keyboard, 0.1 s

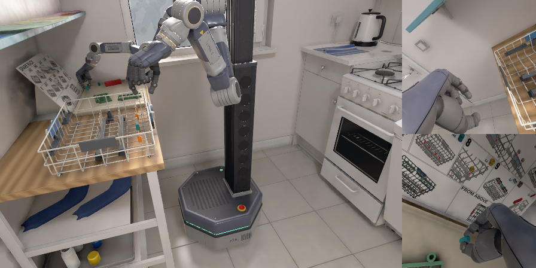R -696 442 1391, 0 100 0, -100 0 -4, 1, tips 15 34 124, 16 58 126, 6 44 66, -10 41 59, -22 41 54. L -178 231 668, -17 98 -4, 86 17 49, 17, tips 15 -24 124, 15 -69 125, 6 -43 75, -10 -41 66, -21 -40 59. Base. Camera 1328, -3 50 87, 100 6 0

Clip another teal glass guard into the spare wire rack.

R> d5 r8 s4 x1 thumb 1 -1 0 ring 0 1 -1 L> x1
